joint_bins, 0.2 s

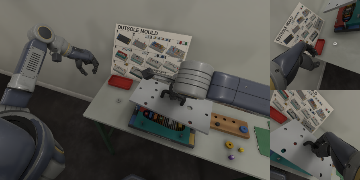R joints 17 90 -82 110 55 -98 88, 441 -3 202, 0 0 -100, 100 0 0, 0, tips 16 43 123, 21 52 126, 5 47 122, -12 45 120, -29 53 109. L joints 71 64 -54 79 83 -92 -47, 486 402 163, 0 0 -100, -71 71 0, 24, tips 15 -27 125, 23 -66 125, 7 -66 125, -10 -40 66, -21 -39 59. Torso joints 572. Base. Camera 107 28 608, 60 22 -77, 34 -94 0

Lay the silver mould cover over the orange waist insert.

124 113 109 132 109 134 141 0 128 128 128 128 128 128 128 128 128 128 128 128 128 128 128 128 128 127 128 128 129 128 63 128 128 128 128 128 128 128 128 128 128 128 128 128 128 128 128 128 128 128
